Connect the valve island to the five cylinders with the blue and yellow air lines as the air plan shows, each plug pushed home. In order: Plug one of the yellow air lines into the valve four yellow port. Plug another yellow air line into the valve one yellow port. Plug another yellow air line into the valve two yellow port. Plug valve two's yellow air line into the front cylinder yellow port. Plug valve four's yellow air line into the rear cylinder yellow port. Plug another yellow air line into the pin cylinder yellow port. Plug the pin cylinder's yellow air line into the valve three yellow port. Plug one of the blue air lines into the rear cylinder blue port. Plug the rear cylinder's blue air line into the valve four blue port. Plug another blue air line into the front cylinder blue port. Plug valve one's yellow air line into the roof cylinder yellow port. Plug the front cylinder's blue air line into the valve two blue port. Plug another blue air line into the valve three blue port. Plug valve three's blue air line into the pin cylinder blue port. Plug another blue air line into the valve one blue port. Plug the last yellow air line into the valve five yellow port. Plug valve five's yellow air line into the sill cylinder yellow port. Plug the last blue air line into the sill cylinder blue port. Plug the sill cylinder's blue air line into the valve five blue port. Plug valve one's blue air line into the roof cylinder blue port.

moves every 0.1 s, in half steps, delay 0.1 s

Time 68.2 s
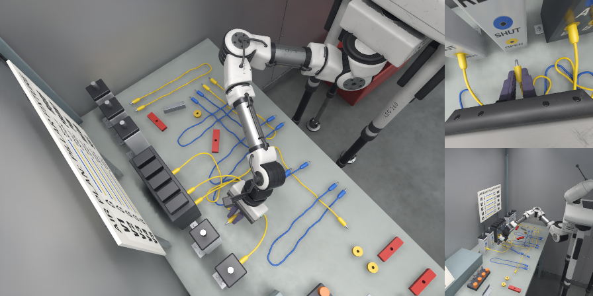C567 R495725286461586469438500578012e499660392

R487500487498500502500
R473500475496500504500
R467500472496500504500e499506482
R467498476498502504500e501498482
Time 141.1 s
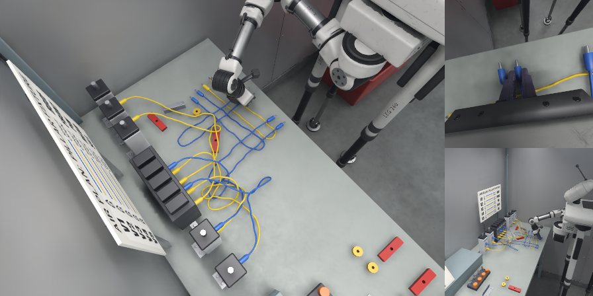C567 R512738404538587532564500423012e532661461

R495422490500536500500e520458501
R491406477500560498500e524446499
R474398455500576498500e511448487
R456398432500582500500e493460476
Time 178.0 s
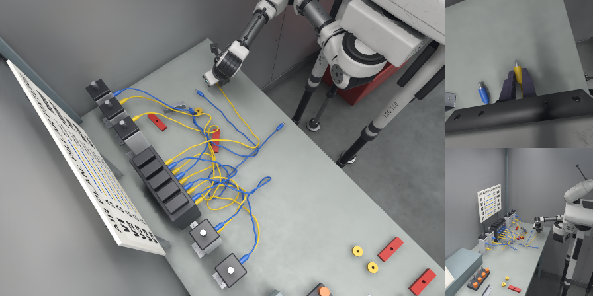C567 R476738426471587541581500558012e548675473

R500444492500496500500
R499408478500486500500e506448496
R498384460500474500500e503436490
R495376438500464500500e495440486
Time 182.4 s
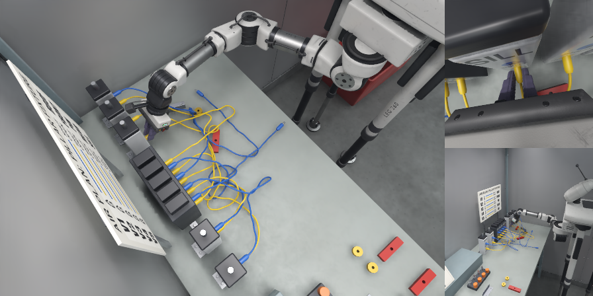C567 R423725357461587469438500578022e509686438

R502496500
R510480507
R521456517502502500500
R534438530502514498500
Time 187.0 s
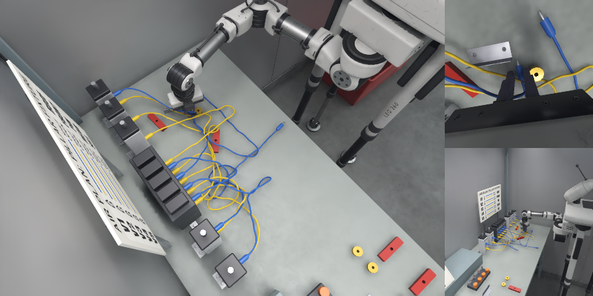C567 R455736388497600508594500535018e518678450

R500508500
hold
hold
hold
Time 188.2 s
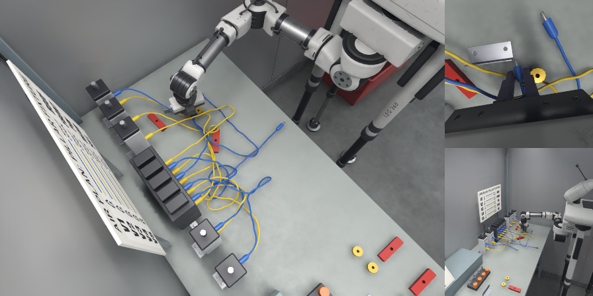C567 R455737388492598518592500539018e516676447

hold
R500502500500500500481
hold
hold
hold
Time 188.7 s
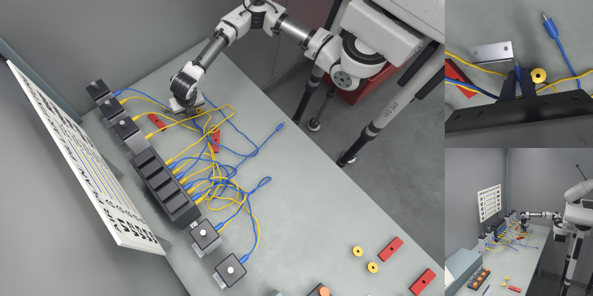C567 R455737387492598518592500540013e516676447

hold
hold
R500472500502500500500
R500440500506500502500
R498400502514500507500e497434484
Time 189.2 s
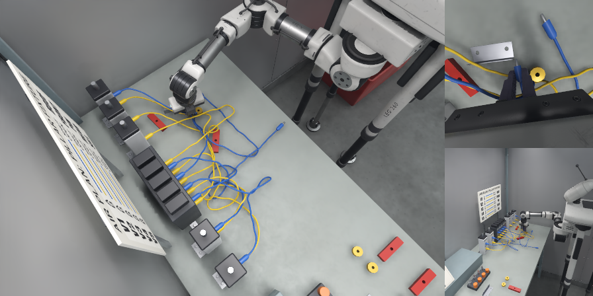C567 R455734388492598519592500539012e516675447

R498374504523498511500e497410474
R494356504531490514500e500400466
R490358499533474516500e508406468
R480380491525446515500e519428487
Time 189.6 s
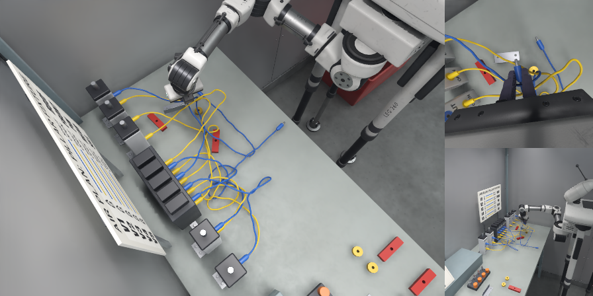C567 R454707388482592535590500544012e516659443

R473412481515420511500e527458513
R469446476506408504500e530488534
R472470470502406502500e528512542
R474488469500404502500e524534545
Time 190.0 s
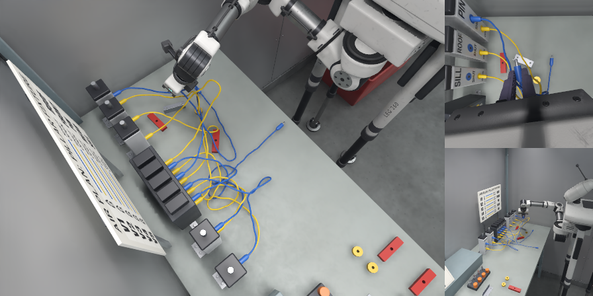C567 R449691384458587526552500586012e520649444

R472498464500404502500e516548541
R472514464500404500500e508560534
R472528462500404500500e499570524
R476542463500404500500e493576516
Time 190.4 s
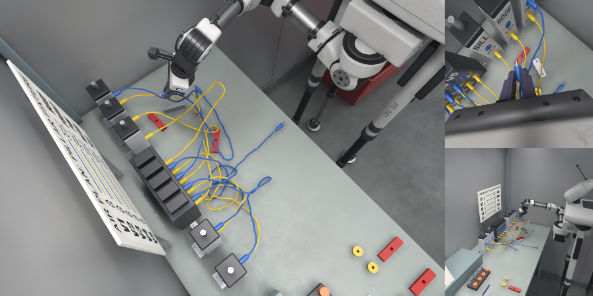C567 R443692376451587493485500599012e524658452

R478550463500412500500e486574503
R474564465500442500500e479562489
R468572466500474500500e473550479
R466564470e475536477
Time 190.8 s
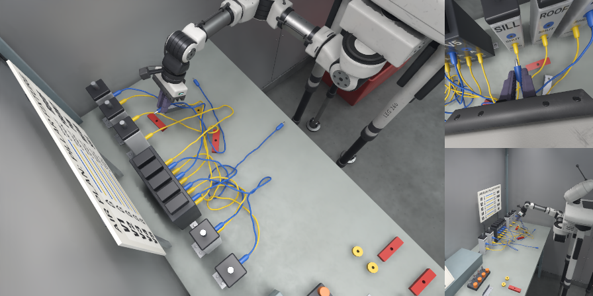C567 R438704369461587469438500579012e521672453

R469544476e479518477
R483524487
hold
R500498500
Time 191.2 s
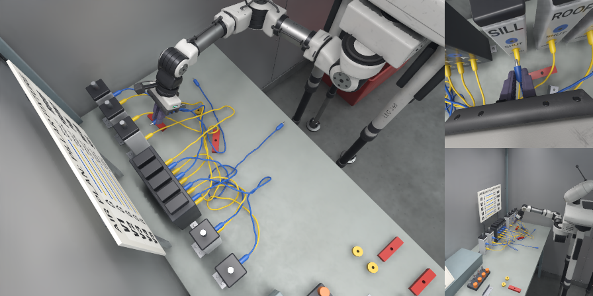C567 R433712364461587469438500578012e516677448

R500500500
R496502498
R485500487
R473498477502500498500
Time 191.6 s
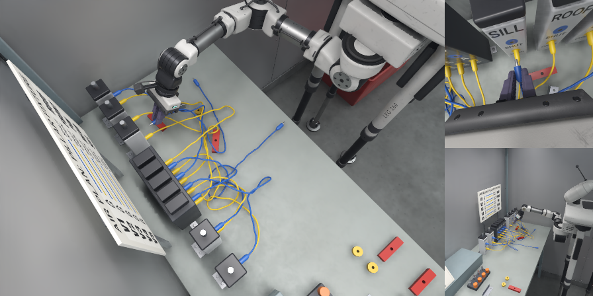C567 R432712364461587469438500578012e516677448

R467498472502500496500
R467500474
R471498478
R475498481502500500500
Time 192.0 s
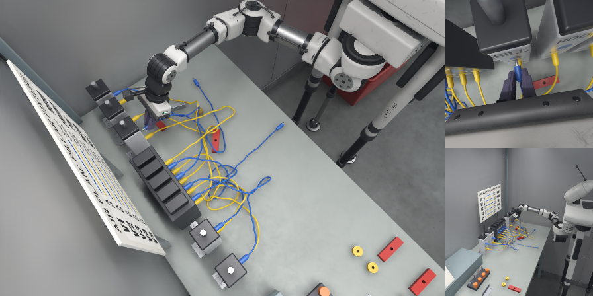C567 R426711359463588470437500578012e511677440

R475500483e485488473
R475500483500502502500
R481500487
hold
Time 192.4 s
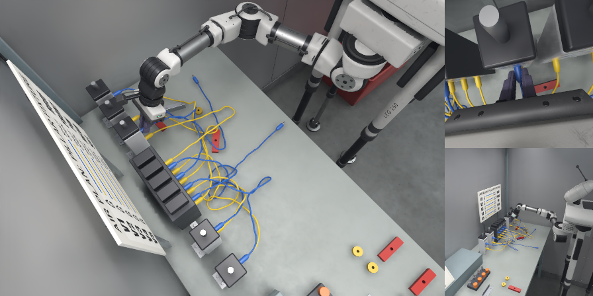C567 R423711356465589472438500578013e508675435

R492500496
R500500502
R502500502
hold
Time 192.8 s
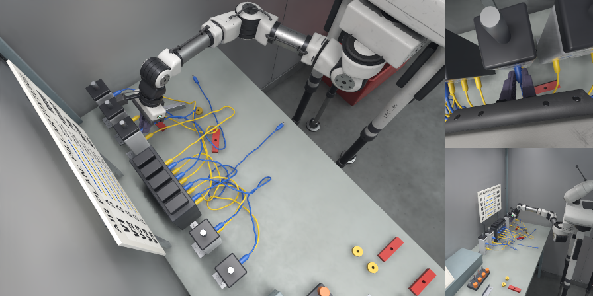C567 R423711356463588471438500578012e508675435

hold
R500500500500500500514
hold
hold
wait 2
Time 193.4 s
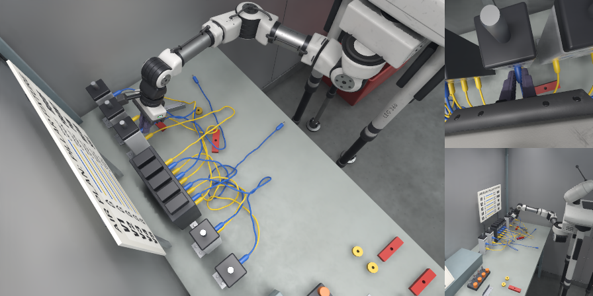C567 R423711356463588471438500578019e508676436

hold
R502498502
R510480507
R519460517500502500500
R532444534500510500500
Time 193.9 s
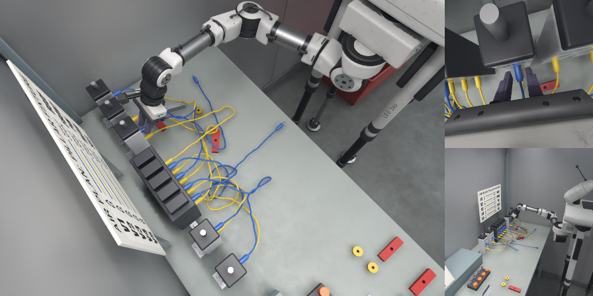C567 R424710357463588471438500578026e509675437

R539444554500522500500e536462546
R544466574500542500500e549462559
R545496591498562500500e555472563
R543520598498574500500e553482557
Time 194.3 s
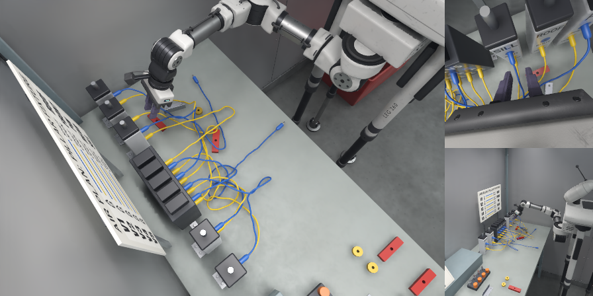C567 R431700367458588477452500588026e516668446

R543528600500578500500e548484547
R545534603502578500500e544484538
R545534605502580500500e540488534
R547534605500580502500e537488528
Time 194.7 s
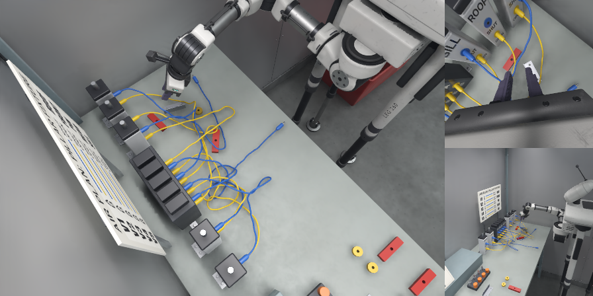C567 R440705388451587502504500600026e526665456

R549534605500580502500e533490524
R549534603500580500500e525500519
R549536601500578500500e521506517
R545550589502570500500e517510515
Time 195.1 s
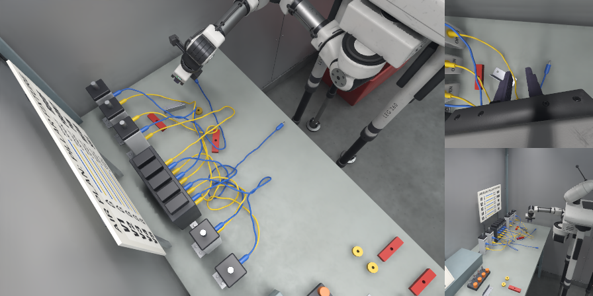C567 R450712411459587528558501582026e533664462

R538560574502558500500
R524562545500536498500
R511552521500516498500
R504530504500506500500
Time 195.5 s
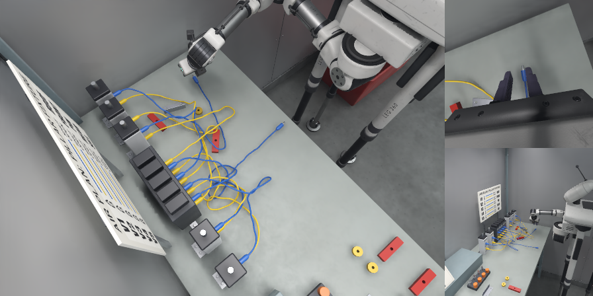C567 R457723426474587543586500552026e536668465

hold
hold
R500500500
R500502500
R502514496
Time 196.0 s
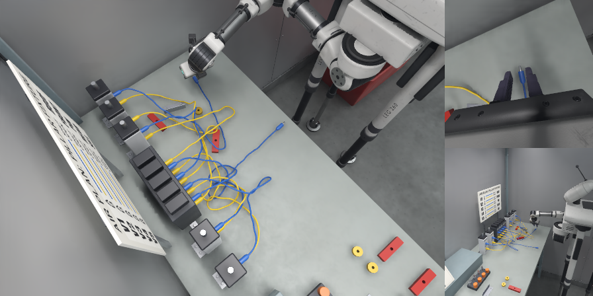C567 R458727426475587543587500549026e536670465

R506528492
R507538490e494512498
R504540492
R502536496500502500500
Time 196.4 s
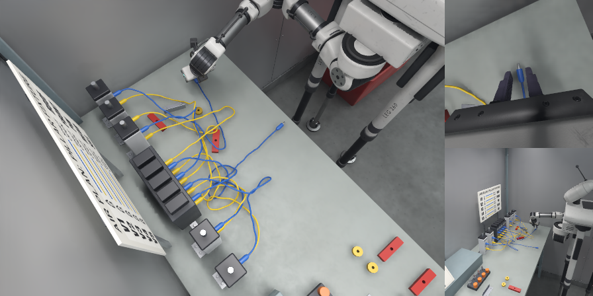C567 R459732425475587543587500549026e535672465

R502530498500502500474
R500516500
hold
hold
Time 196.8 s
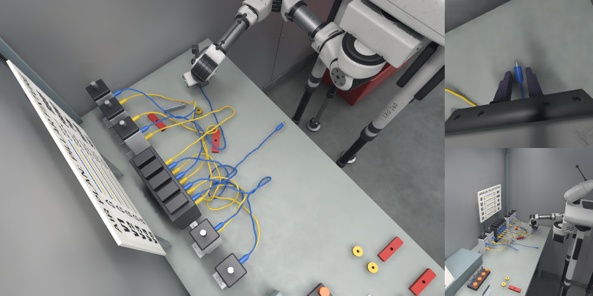C567 R459738425475587544587500548026e535675465

hold
hold
R500496498
R502474498500498500500
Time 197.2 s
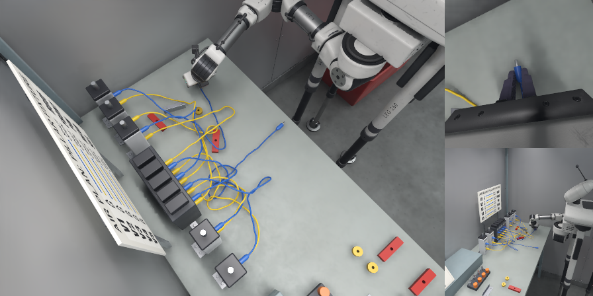C567 R459738425475587544587500548012e535675465

R504444494500494500500e508466500
R511410483500486500500e514446501
R516386467500474500500
R525378447500460500500
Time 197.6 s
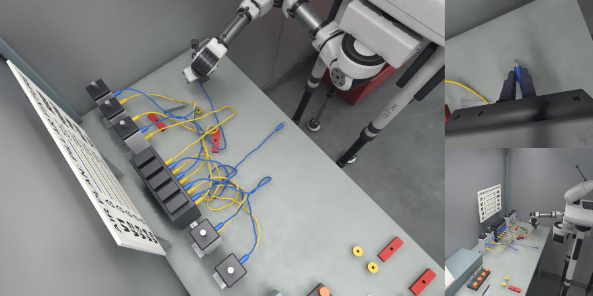C567 R460728423473587542585501553012e536669465

R532386430500450498500e522448501
R537398412502440498500e516452497
R537410398500432500500e508468494
R532424382500424500500e493484490
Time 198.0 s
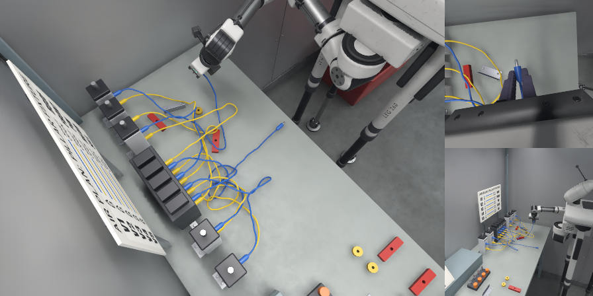C567 R467704409461587531562500579012e541658465

R523438369500418500500e475494483
R502460358500412498500e451510471
R482482353498408498500e436526463
R466504356498410500500e426542454
